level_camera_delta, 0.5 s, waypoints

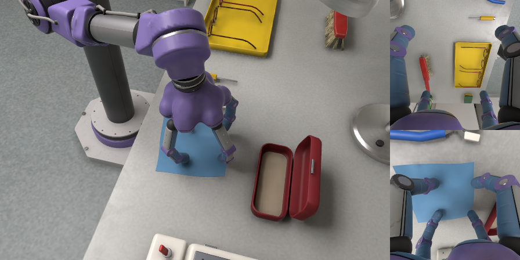R 20 597 407, 17 99 -2, 61 -12 -78, 93, tips 0 -56 179, 57 0 179, 0 57 179, -57 0 179. L 193 324 685, 0 100 0, -85 0 -53, 195, tips 0 110 179, 110 0 179, 0 -110 179, -110 0 179. Camera 622, 0 81 59, 100 0 0

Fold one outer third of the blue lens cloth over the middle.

R444507480500511500503t500497501i500500500m500500500r498500501 L500500499
